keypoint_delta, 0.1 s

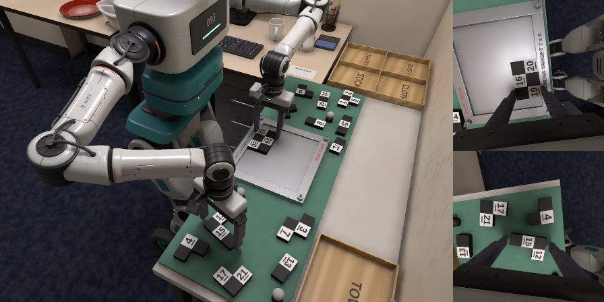R -20 743 438, 0 100 1, -72 -1 70, 112. L 134 745 809, 0 100 0, -89 0 46, 66. Base. Camera 788, 0 72 69, 100 1 0

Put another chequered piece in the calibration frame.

R500500500 L499500500506501497496501502 B500500500
